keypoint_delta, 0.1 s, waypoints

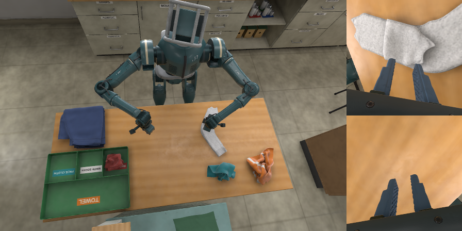R -80 1161 376, 0 100 0, -78 0 62, 22. L 347 1247 470, 15 93 35, -36 38 -85, 30. Base. Camera 1323, 7 92 38, 100 -8 0

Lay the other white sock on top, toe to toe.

R501500499500499502500499501 L517475533485504472487516476 B500500500
